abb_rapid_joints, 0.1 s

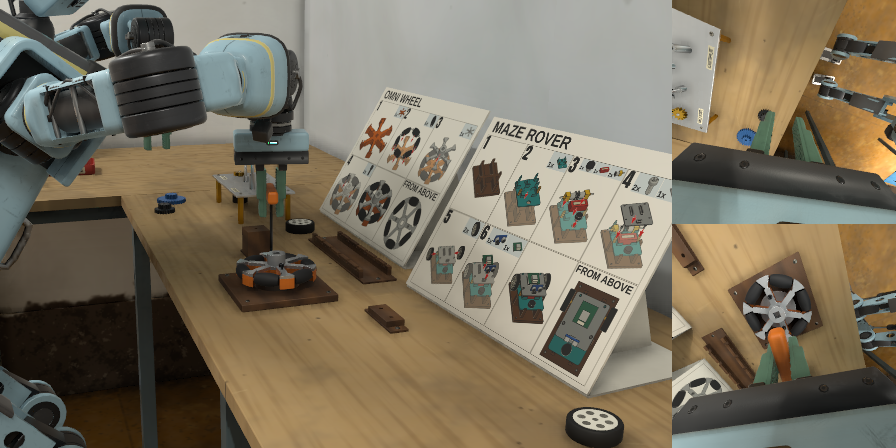R joints -8 105 47 124 103 -89 156, 399 -375 125, 0 -1 -100, -93 37 0, 15. L joints 140 29 -88 123 -71 90 3, 373 80 162, 0 0 -100, -100 3 0, 26. Torso joints 332. Base. Camera -154 -1483 430, 50 83 -26, 86 -51 2
T_ROB_R: MoveAbsJ [-7.6,104.6,47.3,124.5,102.8,-89.3,155.9], vmax, fine, tool0;
T_ROB_R: g_MoveTo 14.9;
T_ROB_L: MoveAbsJ [140.0,29.2,-88.2,123.0,-71.3,90.2,2.6], vmax, fine, tool0;
T_ROB_L: g_MoveTo 26.5;
Set_torso [331.7];
Set_base [0.0,0.0,0.0];

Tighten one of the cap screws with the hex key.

T_ROB_R: MoveAbsJ [-6.6,104.8,47.8,124.3,103.7,-90.3,144.0], vmax, fine, tool0;
T_ROB_R: g_MoveTo 0.2;
T_ROB_L: MoveAbsJ [140.0,29.3,-88.1,123.1,-71.3,90.2,2.6], vmax, fine, tool0;
Set_base [0.0,-0.2,0.0];
